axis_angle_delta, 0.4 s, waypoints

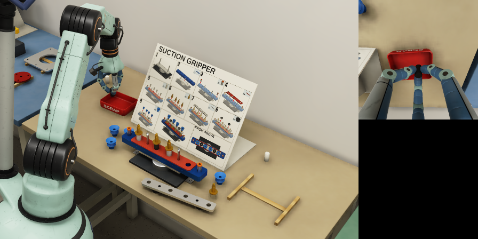R 366 366 923, -1 -1 -100, 24 97 -1, 11, tips 0 -13 146, 12 7 146, -12 7 146. Base. Camera -428 -1112 1966, 49 65 -58, 81 -59 2

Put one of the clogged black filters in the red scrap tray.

position: 1.0 0.4 -2.7; gripper: 0.0; thumb: 0.0 0.8 -0.4; index: -1.0 -0.6 -0.5; middle: 0.9 -0.6 -0.5
base: 0.0 0.0 0.0
